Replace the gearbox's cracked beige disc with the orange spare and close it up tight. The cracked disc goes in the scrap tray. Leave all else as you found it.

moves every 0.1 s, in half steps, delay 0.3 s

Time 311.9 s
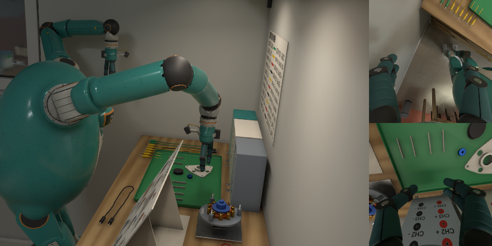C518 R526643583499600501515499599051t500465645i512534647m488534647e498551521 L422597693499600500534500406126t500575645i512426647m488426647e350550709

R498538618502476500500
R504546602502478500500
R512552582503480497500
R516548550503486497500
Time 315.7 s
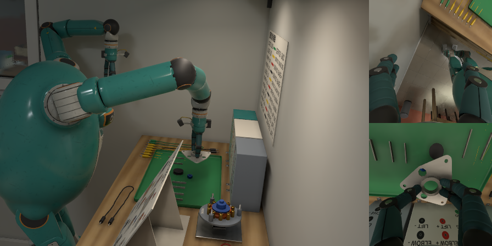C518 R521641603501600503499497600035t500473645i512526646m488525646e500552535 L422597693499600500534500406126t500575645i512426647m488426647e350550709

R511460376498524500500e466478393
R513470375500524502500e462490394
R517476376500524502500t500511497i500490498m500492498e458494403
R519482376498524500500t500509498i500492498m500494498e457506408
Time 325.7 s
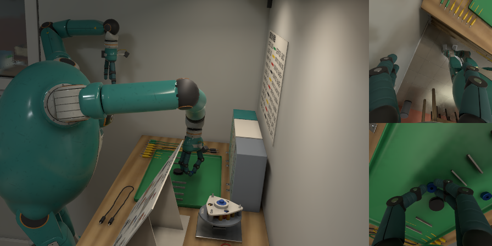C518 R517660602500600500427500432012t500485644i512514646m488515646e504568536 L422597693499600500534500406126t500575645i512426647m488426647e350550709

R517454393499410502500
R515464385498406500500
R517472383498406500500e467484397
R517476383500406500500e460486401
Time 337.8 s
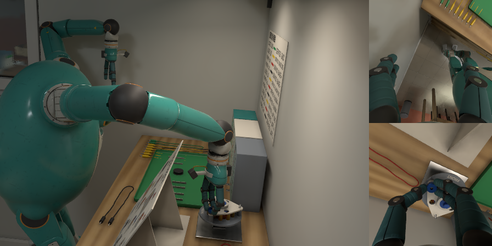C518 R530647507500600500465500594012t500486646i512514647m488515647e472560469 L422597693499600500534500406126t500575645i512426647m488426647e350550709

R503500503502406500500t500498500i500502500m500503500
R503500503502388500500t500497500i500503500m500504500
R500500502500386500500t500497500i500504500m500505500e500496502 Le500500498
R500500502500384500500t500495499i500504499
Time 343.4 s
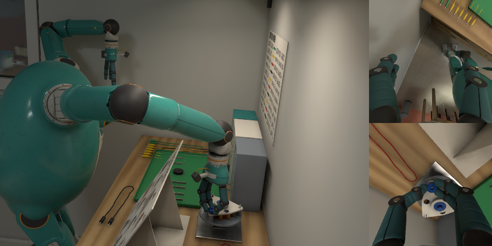C518 R530648507500600500455500589011t500486646i512515646m488515646e472561469 L422598693499600500534500406126t500575645i512426647m488426647e350550709

hold
Rt500509497i500494498m500494498
R500500502500496500500t500503499i500498499m500498499
R500498502500486500500t500499500i500501500m500501500
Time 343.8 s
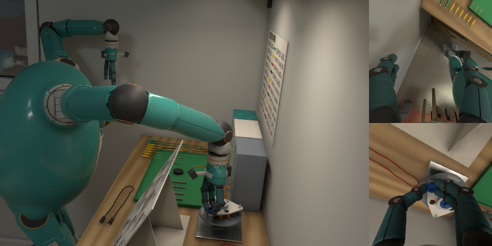C518 R530648507500600499465501594011t500486646i512515646m488515646e472561469 L422597693499600500534500406126t500575645i512426647m488426647e350550709

R500500502500448500500t500498500i500502500m500502500
R502500501500408500500t500497500i500503500m500504500
R502500501500388500500t500497499i500504500m500505500
R500500502500386500500t500495499i500505500e500500502
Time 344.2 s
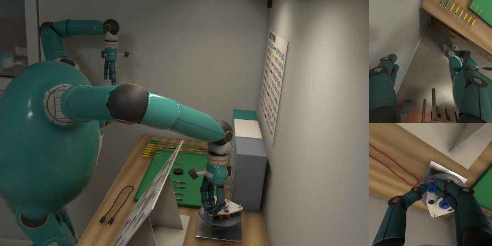C518 R530648507500600500449501586015t500484646i512516647m488516646e472561469 L422597693499600500534500406126t500575645i512426647m488426647e350550709

R500500502500386500500t500496499i500502500m500502500
R500500502500384500500t500498500
R499500502500384500500
R499500502500384500500e500498500
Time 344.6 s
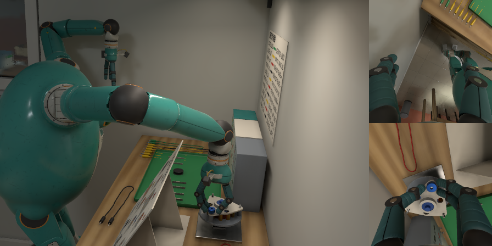C518 R530647508500600500402500519024t500479645i512521647m488520646e472561469 L422597693499600500534500406126t500575645i512426647m488426647e350550709

R498500500498384500500 Le501506504
R498500500500386500500
R496504501500384500500
R498496500500386500500e500494498
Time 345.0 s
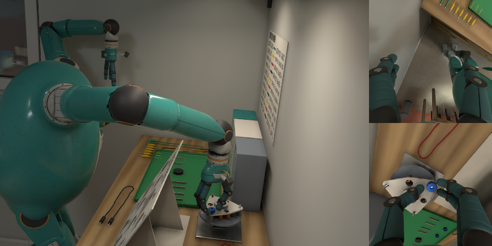C518 R530647508500600500422500437024t500479646i512520647m488520646e472561469 L422597693500600500534500406126t500575645i512426647m488426647e350550709

R496500499498384500500
R498500500500384500500
R498504499500384500500
R500500498500386500500
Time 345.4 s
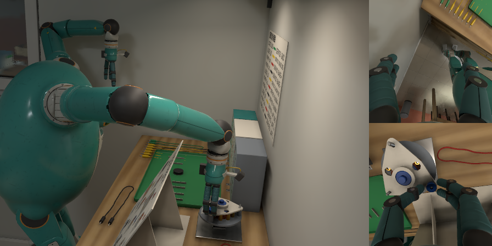C518 R530647508500600500498500400024t500479646i512520647m488520646e472561469 L422597693500600500534500406126t500575645i512426647m488426647e350550709

R500498498500386500500
R497500497500384500500e498496500 Le500500498
R499500496500384500500
R500498498500386500500
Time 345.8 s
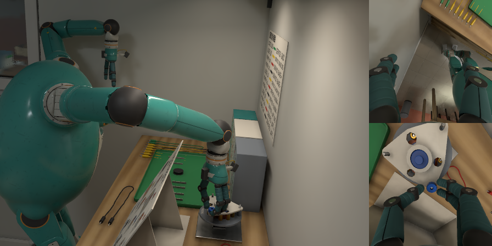C518 R529648508500600500575500434024t500479646i512520647m488520646e471562468 L422597693499600500534500406126t500575645i512426647m488426647e350550709

R501498498500386500500
R501502498500392500500
R502502500500432500500
R500500500500476500500
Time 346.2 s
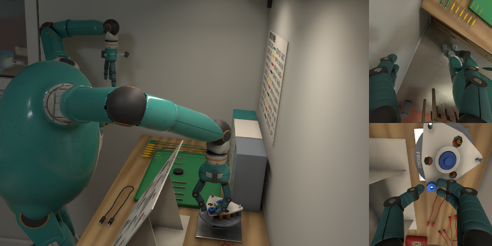C518 R529647508500600500599500514024t500479646i512520647m488520646e471562468 L422597693499600500534500406126t500575645i512426647m488426647e350550709

hold
hold
R500500500498504500500t500504500i500496500m500496500
R500500500500506500500t500505500i500495500m500490500
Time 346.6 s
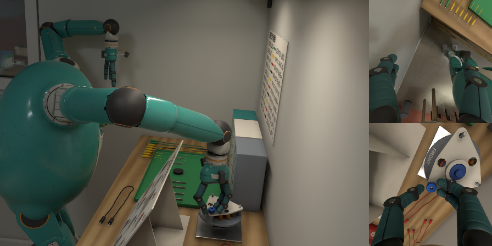C518 R529648507500600500590500543024t500479646i512520647m488520646e471562468 L422597693499600500534500406126t500575645i512426647m488426647e350550709

R500500502500508500500t500505500i500495500m500495500
R500500500500516500500t500505500i500495500m500495500
R498500500500552500500t500501500i500498500m500501500
R499500502500592500500t500504499i500497499m500496499e502496501
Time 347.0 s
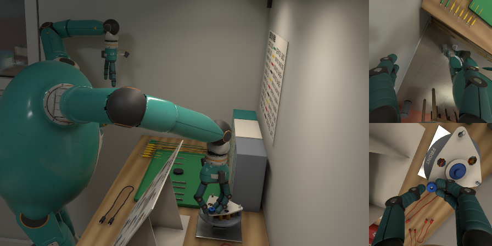C518 R529648507500600500592500539016t500483646i512517647m488515647e471562468 L422597693499600500534500406126t500575645i512426647m488426647e350550709

R499500502500610500500t500507497i500495498m500493498
R500500502500614500500t500508496i500494497m500491496
R500502502500616500500t500509496i500494497m500490496
R500500502500616500500t500509496i500493497e501494504 Le500500498
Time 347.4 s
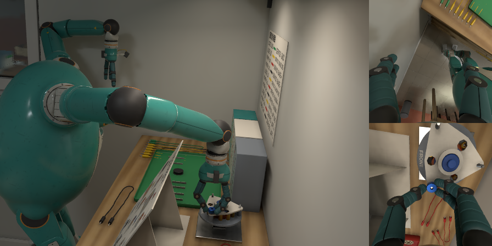C518 R529647508500600500598500483014t500484646i512515647m488515647e471562468 L422597693500600500534500406126t500575645i512426647m488426647e350550709

R500500502500614500500i500494498
R500498502500614500500
R502498501500614500500
R502500501500614500500
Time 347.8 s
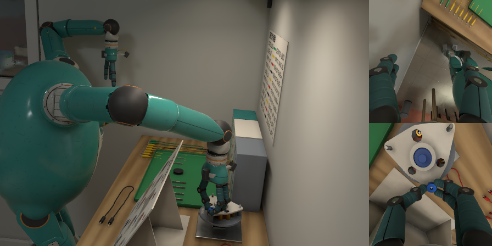C518 R529648508500600500551500414012t500485645i512514646m488514646e472561469 L422598693499600500534500406126t500575645i512426647m488426647e350550709

R502500501500616498500
R502500500500616498500
R502500500500614500500e500494502 Le500500498
R502500500500614500500
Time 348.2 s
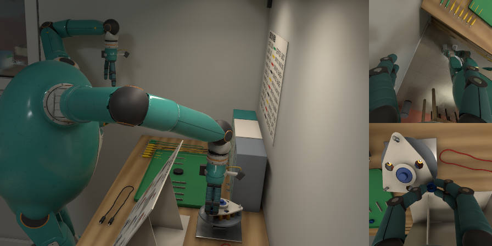C518 R530648508500600500467500405012t500485645i512514646m488514646e472562469 L422597693499600500534500406126t500575645i512426647m488426647e350550709

R502498500500614500500
R501498498502616500500
R501500498500616500500
R500500498500614500500e500496500
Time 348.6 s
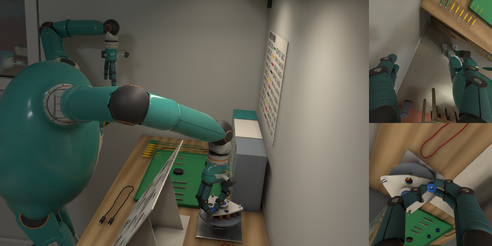C518 R530648508500600500407500463012t500485645i512514646m488514646e472561469 L422597693499600500534500406126t500575645i512426647m488426647e350550709

R500500498500614500500
R500500498500616500500
R500500498500616500500
R498498499500606500500e499494502 Le500500498
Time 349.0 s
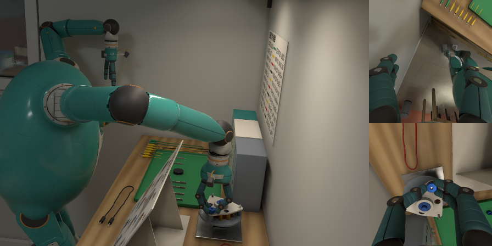C518 R530648508500600500411500546012t500485645i512514646m488514646e472561469 L422597693500600500534500406126t500575645i512426647m488426647e350550709

R500500500500566500500 Le500508502
R500500500500524500500
Rt500508497i500496498m500492497
Rt500507498i500496499m500493498
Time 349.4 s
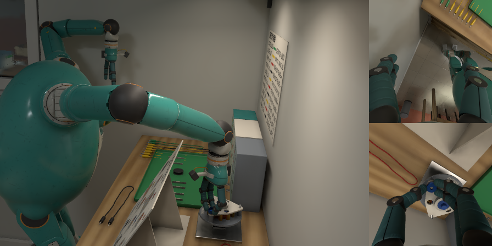C518 R530648507500600500463500593012t500485645i512514646m488514646e472560469 L422597693499600500534500406126t500575645i512426647m488426647e350550709

Rt500505498i500498499m500495498
R500498500500496500500t500502500i500499500m500498500
R500500500500486500500t500499500i500501500m500501500
R500500502500448500500t500498500i500502500m500502500
R502500501500408500500t500497500i500503500m500503500
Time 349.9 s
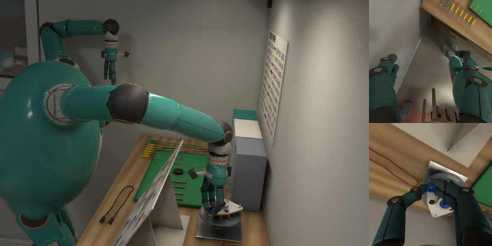C518 R530648507500600500465500594013t500485645i512515646m488514646e472560469 L422597693499600500534500406126t500575645i512426647m488426647e350551709

R502500501500390500500i500503500m500503500
R500500502500386500500t500498500m500503500
R499500502500384500500e500498500
R499500502500384500500t500498500m500502500
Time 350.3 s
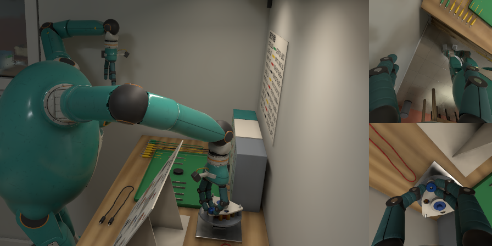C518 R530648508500600500425500567018t500482646i512517646m488516647e472561469 L422597693499600500534500406126t500575645i512426647m488426647e350551709

R500500502500384498500i500501500
R499504502500384500500
R499500502500384500500m500501500e502498500
R498498500500386500500
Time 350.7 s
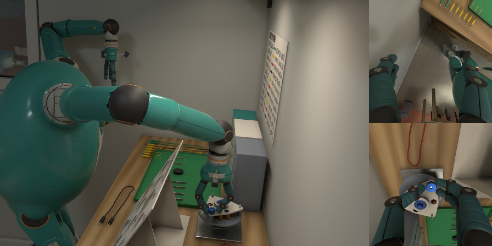C518 R530647508500600500401500486022t500480646i512519646m488519647e472561469 L422597693499600500534500406126t500575645i512426647m488426647e350550709

R499498502500384500500
R498500500500384500500
R498500500500386500500
R498500499500386500500e498496499
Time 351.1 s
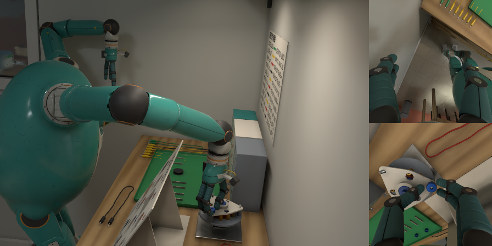C518 R530648508500600500447500415023t500479646i512520646m488520647e472562469 L422597693499600500534500406126t500575645i512426647m488426647e350550709

R497500497500384500500
R498500499500384500500
R498502499500384500500
R500500498500384500500
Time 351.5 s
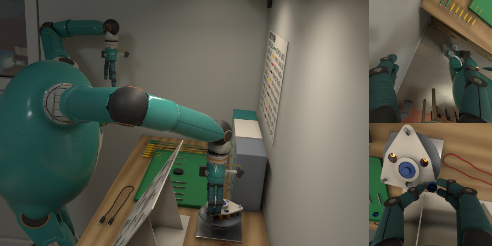C518 R529647508500600500530500405023t500479646i512520646m488520647e471561469 L422597693499600500534500406126t500575645i512426647m488426647e350550709

R500500498500386500500
R499500496500386500500e498496500 Le500500498
R501498498500384500500
R501500498500392500500
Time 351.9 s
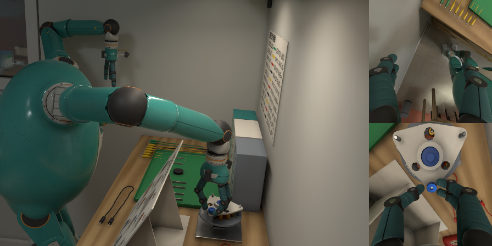C518 R529648508500600500592500461023t500479646i512520646m488520647e471562468 L422597693499600500534500406126t500575645i512426647m488426647e350550709

R500500498500432500500
hold
hold
hold
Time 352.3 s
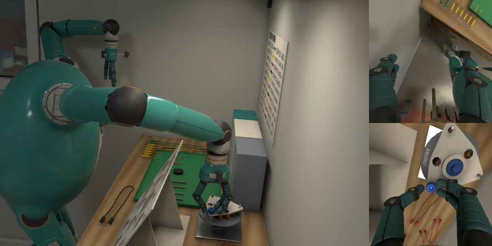C518 R529648507500600500592500539023t500479646i512520646m488520647e471562468 L422597693499600500534500406126t500575645i512426647m488426647e350550709

R500500500500504500500t500505500i500496500m500495500
R500500500500506500500
R500500500500508500500t500505500i500496500m500495500
R500500500500516500500t500505500i500496500m500494500
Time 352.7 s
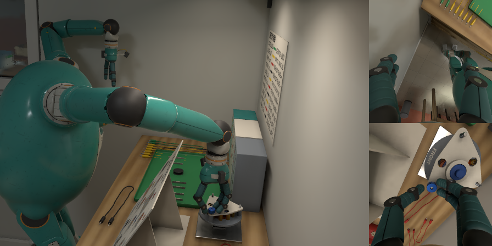C518 R529648507500600500590500543023t500479646i512520646m488520647e471562468 L422597693499600500534500406126t500575645i512426647m488426647e350550709

R500500500500552500500t500501500i500499500m500499500
R499500502500592500500t500505498i500497499m500496498
R499502502500610500500t500509496i500494498m500494497
R500502502500614500500t500511495i500493497m500491496e503494503 Le500500498
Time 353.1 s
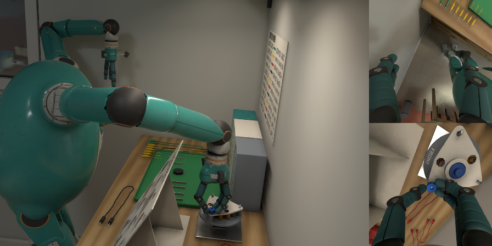C518 R529648507500600500595500531015t500484646i512516647m488515647e471562468 L422597693499600500534500406126t500575645i512426647m488426647e350550709

R500500502500614500500
R500498502500616500500t500510496i500493497
R502498501500616500500i500493498
R502500501500614500500
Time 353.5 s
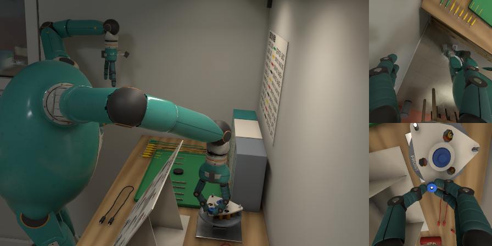C518 R529648508500600500588500452012t500486645i512515646m488514646e471562469 L422598693499600500534500406126t500575645i512426647m488426647e350550709

R502500501500614500500
R502498501500614500500e502494501
R502498500500616500500
R502500500500616500500
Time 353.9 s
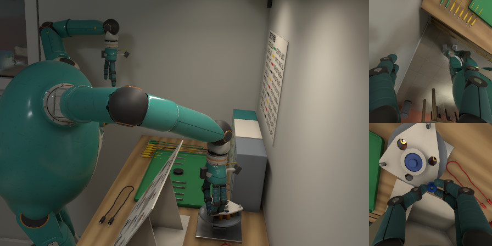C518 R529648508500600500521500402012t500486645i512515646m488514646e472562469 L422597693499600500534500406126t500575645i512426647m488426647e350550709

R502500500500614500500
R502498500500614500500
R501500498500616500500e500494502 Le500500498
R500500498500614500500
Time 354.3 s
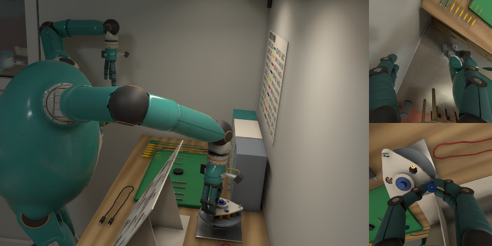C518 R530648508500600500439500421012t500486645i512515646m488514646e472562469 L422597693499600500534500406126t500575645i512426647m488426647e350550709

R500498498500614500500
R500500498500616500500
R500500498500614500500
R500498498500614500500
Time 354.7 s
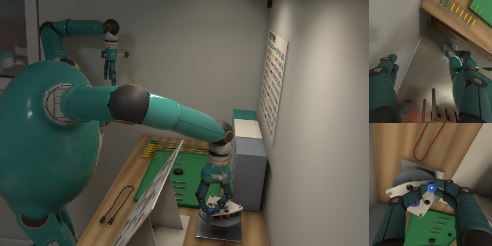C518 R530648508500600500400500494012t500485645i512515646m488514646e472561469 L422597693499600500534500406126t500575645i512426647m488426647e350550709

R498498499500616500500e500494502 Le500500498
R498500499500608500500
R498498500500566500500
R500498500500524500500
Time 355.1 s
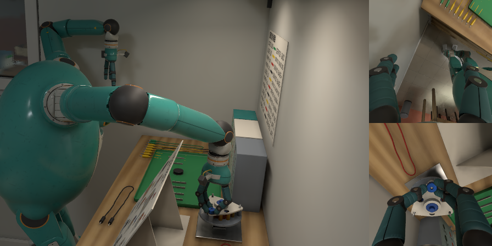C518 R530648507500600500431500572012t500486645i512515646m488514646e472561469 L422597693499600500534500406126t500575645i512426647m488426647e350550709

hold
hold
hold
R500500500500496500500t500508497i500494498m500494498
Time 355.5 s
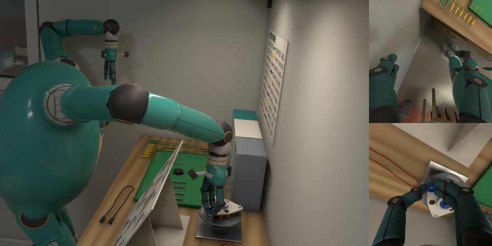C518 R530648507500600500465500594012t500486645i512515646m488514646e472561469 L422597693499600500534500406126t500575645i512426647m488426647e350550709

R500500500500486500500t500503499i500498499m500498499
R500498502500448500500t500499500i500501500m500501500
R500498502500408500500t500498500i500502500m500502500
R500500502500388500500t500497500i500503500m500504500
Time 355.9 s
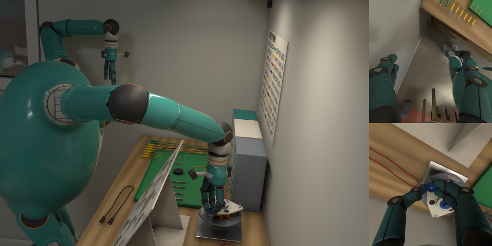C518 R530648507500600500461500592012t500485645i512515646m488514646e472561469 L422597693499600500534500406126t500575645i512426647m488426647e350550709

R500500502500384500500t500497500i500503500m500504500
R500500502500384500500e502498501
R500500502500386500500t500498500 Le501506504
R501500504500386500500t500498500m500501500
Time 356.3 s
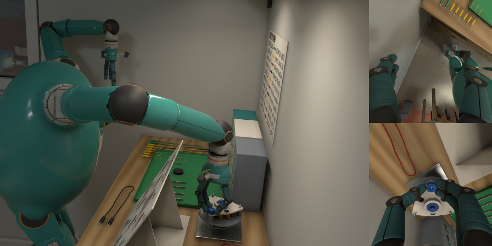C518 R530648508500600500408500539019t500482646i512518646m488518646e472561469 L422597693499600500534500406126t500575645i512426647m488426647e350550709

R497504503498384500500e502502500
R499498502500384500500
R498500500500386500500
R496502499500386500500
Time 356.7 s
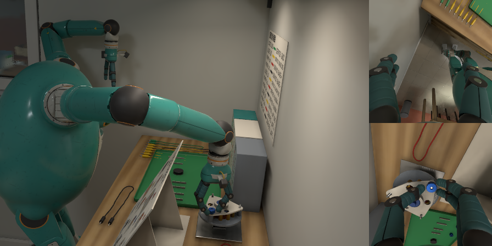C518 R530648508500600500411500455023t500480646i512519646m488519646e472562469 L422597693499600500534500406126t500575645i512426647m488426647e350551709

R498498500500384500500e498496499
R498500500500384500500
R498500500500384500500
R497504497500384500500
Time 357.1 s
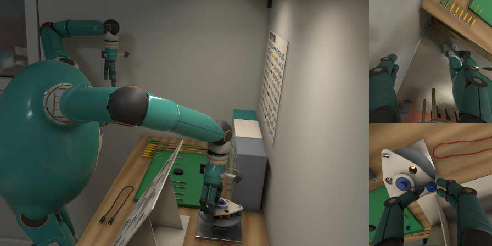C518 R529648508500600500476500403023t500479646i512519646m488519646e472562469 L422597693499600500534500406126t500575645i512426647m488426647e350550709

R500498498500384500500
R498500499500384500500
R498500499500386500500e498496500 Le500500498
R500500498500386500500
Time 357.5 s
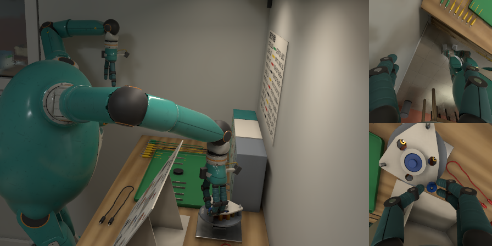C518 R529648508500600500559500419023t500479646i512519646m488519646e471562468 L422597693499600500534500406126t500575645i512426647m488426647e350550709

R501498498500384500500
R501498496500384500500
R499500496500394500500
R500500500500434500500
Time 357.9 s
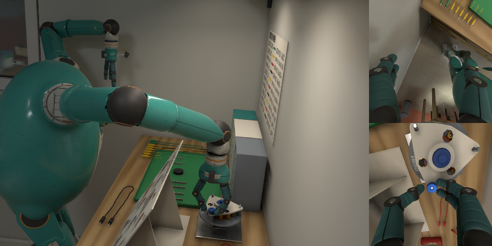C518 R529648508500600500600500493023t500479646i512519646m488519646e471562468 L422597693499600500534500406126t500575645i512426647m488426647e350550709

R500500500498476500500
hold
R500500502500500500500
Rt500504500i500496500m500497500
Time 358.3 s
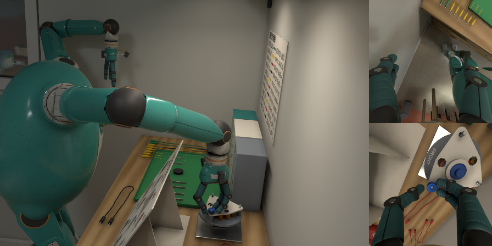C518 R529648507500600500590500543023t500479646i512519646m488519646e471562468 L422597693499600500534500406126t500575645i512426647m488426647e350550709

R500500500500504500500t500505500i500495500m500496500
R500500500500506500500t500505500
R500500500500508500500t500505500i500495500m500496500
R500500500500516500500t500503500i500501500m500496500
